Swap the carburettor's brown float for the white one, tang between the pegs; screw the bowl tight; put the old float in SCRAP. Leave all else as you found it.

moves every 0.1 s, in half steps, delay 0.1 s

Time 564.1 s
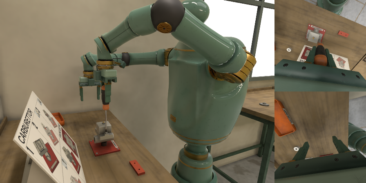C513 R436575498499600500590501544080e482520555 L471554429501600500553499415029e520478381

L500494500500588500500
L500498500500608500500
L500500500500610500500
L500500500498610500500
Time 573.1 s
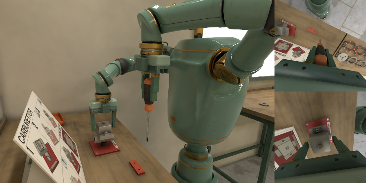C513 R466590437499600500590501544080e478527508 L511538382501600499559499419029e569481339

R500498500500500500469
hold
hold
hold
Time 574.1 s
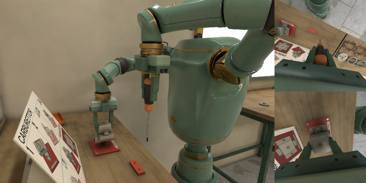C513 R465588437499600500590501544055e478526508 L511538382501600499559499419029e569481339

hold
hold
hold
hold
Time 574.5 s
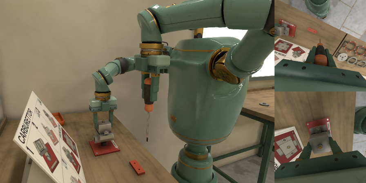C513 R465588437499600500590501544055e478526508 L511538382501600499559499419029e569481339

hold
R502490500
R500480500
R500466500
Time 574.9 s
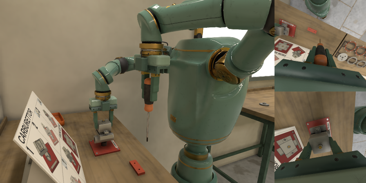C513 R465587437499600500590501544055e478526508 L511538382501600499559499419029e569481339

R500452504
R491450520
R479458541
R466474569
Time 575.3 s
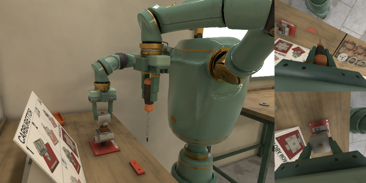C513 R464577440499600500590501544055e477520510 L511538382501600500559499419029e569481339

R453488590
R449504594
R453520590
R465546573
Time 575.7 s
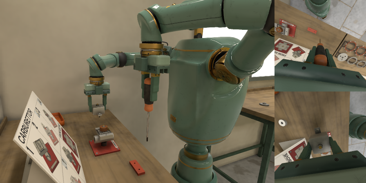C513 R454576459499600500590501544055e475519526 L511538382501600500559499419029e569481339

R474570551
R485582529
R492586514
R498580504
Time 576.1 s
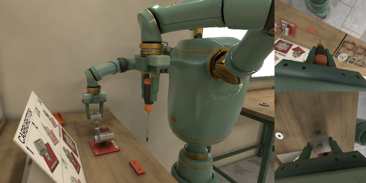C513 R448595469500600501590500544055e478531535 L511538382501600499559499419029e569481339

R500566500
R502546498
R504530498
R502520498
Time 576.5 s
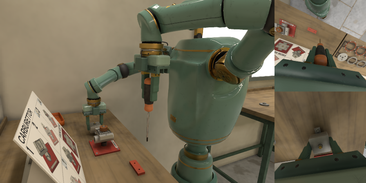C513 R448605469500600500590500544055e479536534 L511538382501600499559499419029e569481339

R500514500
R502508500
R502504500
hold
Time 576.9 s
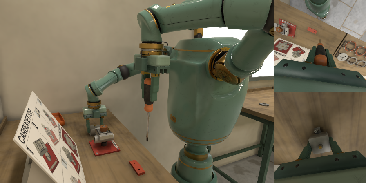C513 R449608469499600500590501544055e480538533 L511538382501600499559499419029e569481339

R502498500500500500525
hold
hold
R500500502
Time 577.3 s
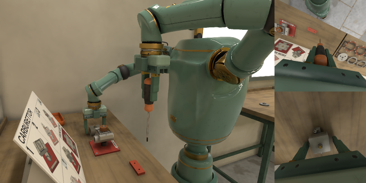C513 R449608469499600500590501544080e480539533 L511538382501600499559499419029e569481339

hold
hold
hold
R500490500
R500476500
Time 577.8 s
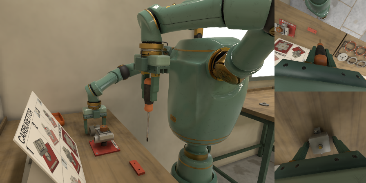C513 R449609469499600500590500544080e480539533 L511538382501600499559499419029e569481339

R502458500500496500500
R504442498500490500500
R506428490500476500500
R508420486500462500500
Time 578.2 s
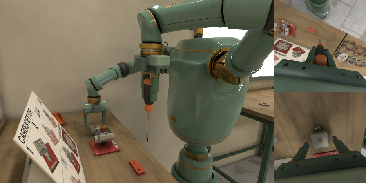C513 R449600469499600500588501547080e478534535 L511538382501600499559499419029e569481339

R511420480500446500500
R515424475500436500500
R519436467500432500500
R523450459500430500500
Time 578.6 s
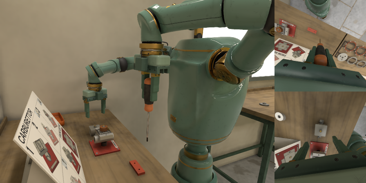C513 R451583464499600499564501577080e476526533 L511538382501600499559499419029e569481339

R528468447500428500500
R534486437502430500500
R538502431502430500500
R538512431500430500478
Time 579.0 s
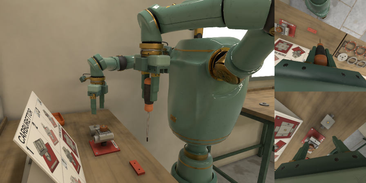C513 R457575453499600499514501599080e476524523 L511538382501600499559499419029e569481339

R532518441498438500500
R526520453498448500500e514534455
R519518469500464500500
R511514482500478500500
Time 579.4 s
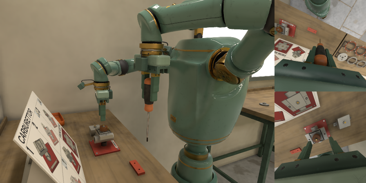C513 R465579439500600499466501594058e478530511 L511538382501600499559499419029e569481339

R506506492
R502500498
hold
hold
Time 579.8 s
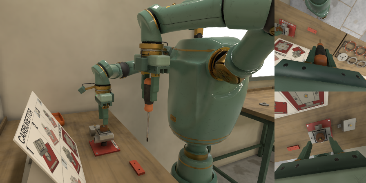C513 R466581437500600499457501590058e479532508 L511538382501600499559499419029e569481339

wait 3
R500500502500498500500
hold
R500498502
hold
hold
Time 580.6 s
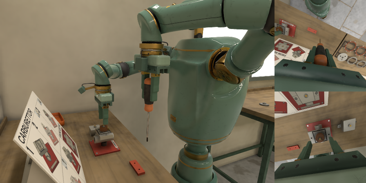C513 R466581437500600499457501590058e479532508 L511538382501600499559499419029e569481339

R500504500
R500510500
R502520500
R502526500
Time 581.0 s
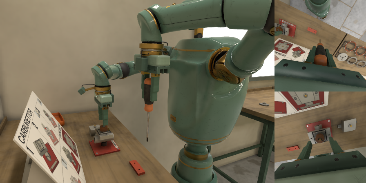C513 R466582437500600499457501590058e479533508 L511538382501600499559499419029e569481339

R502528500
R502524498
R502518500
R500512500
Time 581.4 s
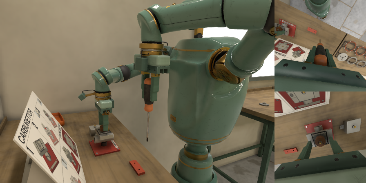C513 R466588437500600499457501590058e481537508 L511538382501600499559499419029e569481339

hold
hold
R502498500500500502473
hold
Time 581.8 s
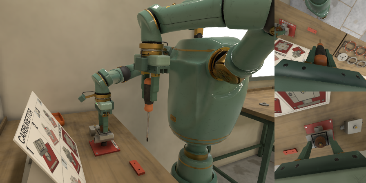C513 R466589437500600499457501590058e481538508 L511538382501600499559499419029e569481339

hold
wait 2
R500494502
R500490502
hold
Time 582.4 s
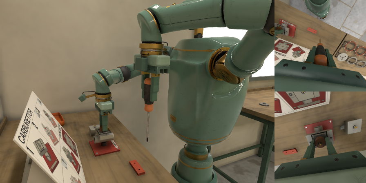C513 R466589437499600499457500590034e481538508 L511538382501600499559499419029e569481339

R502496500
hold
hold
R500490502
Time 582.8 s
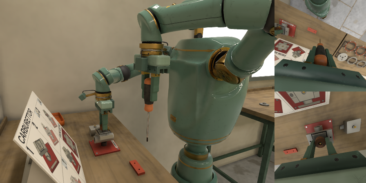C513 R466588437499600499457500590034e481537508 L511538382501600499559499419029e569481339

R500478502
R498462508500502500500
R497452516500504498500
R491448536500508498500
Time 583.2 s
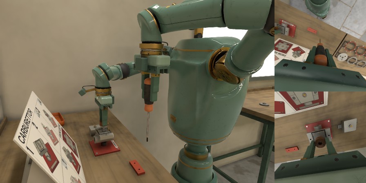C513 R466582438499600499458501591034e480534509 L511538382501600500559499419029e569481339

R488452556500514500500
R483464581500518500500
R479480597500520498500
R477492595500520498500
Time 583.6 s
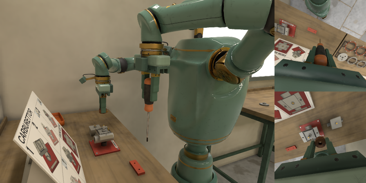C513 R462573452499600498468501595034e476527521 L511538382501600500559499419029e569481339

R481496583502516498500
R486498559502512500500
R491500536502508500500
hold
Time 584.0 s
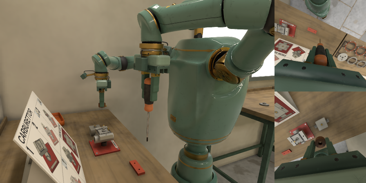C513 R459572468499600499479501598034e477526537 L511538382501600500559499419029e569481339

R500500506
hold
hold
hold
B502500504
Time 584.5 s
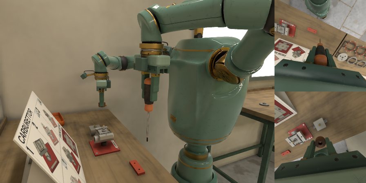C513 R458572469500600499480501598034e477526539 L511538382501600499559499419029e569481339

B507500511
B511500518
B515500525
B518499532
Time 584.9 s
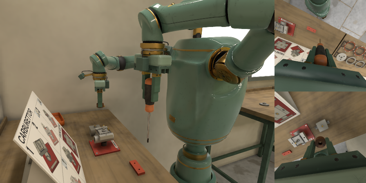C513 R456572464500600499476501597034e473526535 L512538379501600499561499421029e570481337

B521499537
B523500540
B524500542
B525499543
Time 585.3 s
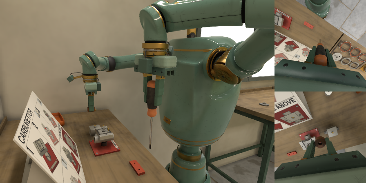C513 R448572448500600499466501594034e457526520 L513538370501600500570499428029e576481335

B525499542
B523500540
B521500536
B518500531
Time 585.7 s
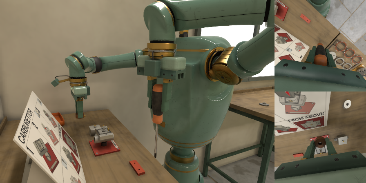C513 R442573428500600499454501589034e442526500 L516538359501600500578499438029e583481332

R502498501 B514500525
B511499518
B506499510
hold
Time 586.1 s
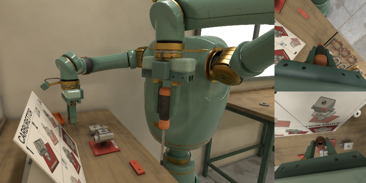C513 R439572415500600499447501585034e433525487 L519538352501600500583499444029e588481331

hold
hold
hold
hold
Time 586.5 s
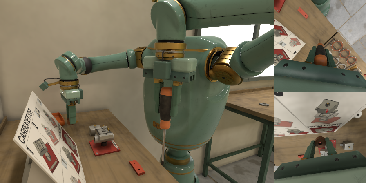C513 R439572415500600499447501585034e433525486 L519538352501600500583499445029e588481331

hold
hold
R496504513
R491510528500502500500
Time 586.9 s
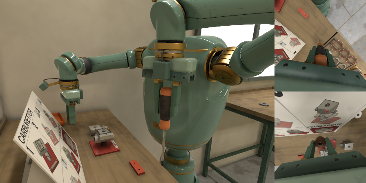C513 R439572415500600499447501585034e433525486 L519538352501600500583499445029e588481331

R483518551500506500500
R473526573500508500500
R465532594500510500500
R461536605501510498500
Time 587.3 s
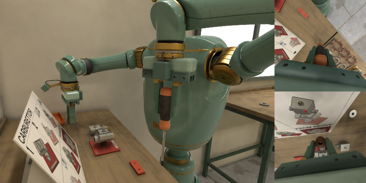C513 R434577428500600499451501587034e432529504 L519538352501600500583499445029e588481331

R458538606501510498500
R455534603500512500500
R448528601502512501500
R438520597502510501500
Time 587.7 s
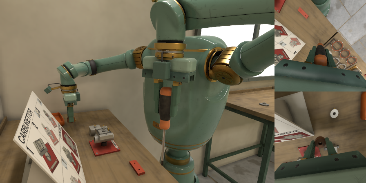C513 R424585451500600499458501591034e437531525 L519538352501600500583499445029e588481331

R429510592500510500500
R422502590500512500500
R418498589501512503500
R418498589501510503500
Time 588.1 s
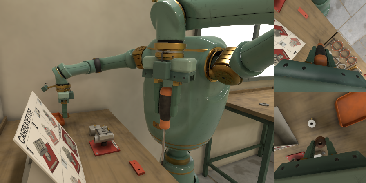C513 R410588469501600499465501594034e441529535 L519538352501600500583499445029e588481331

R422508588500510500500
R427518581500512500500
R437530568501510503500
R451538551501508503500
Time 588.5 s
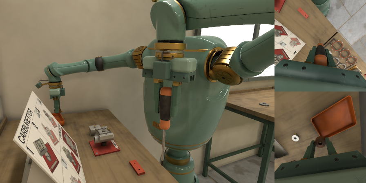C513 R393589489501600499473501596034e443527540 L519538352501600500583499445029e588481331

R468534532499506502500
R484526516499504502500
R494514506
hold
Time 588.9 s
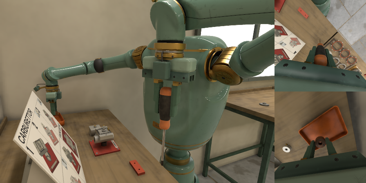C513 R385597497500600499478501597034e443530539 L519538352501600500583499445029e588481331

hold
hold
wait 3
R501500498
hold
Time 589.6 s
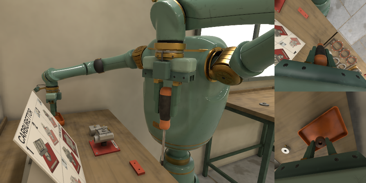C513 R385597497500600499478501598034e443530539 L519538352501600500583499445029e588481331

hold
hold
R497506497
R494516494
R494530494
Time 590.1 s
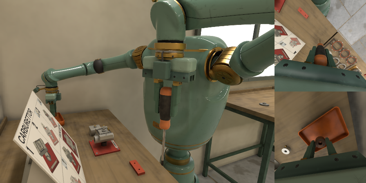C513 R384599496500600499478501598034e443531538 L519538352501600500583499445029e588481331

R494540494
R497536497
R498528499
R500518500
